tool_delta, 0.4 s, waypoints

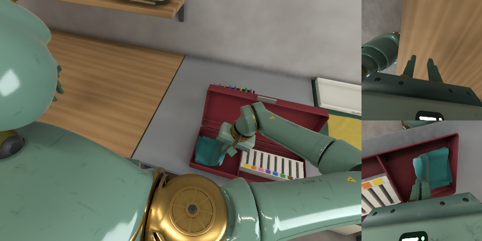R 160 638 376, -23 97 8, -92 -24 30, 3. L -449 529 541, 0 100 -1, 25 1 97, 30. Base. Camera 686, 1 78 62, 100 -1 0

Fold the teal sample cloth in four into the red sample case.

R500483510500500500497 L500500500 B500500500
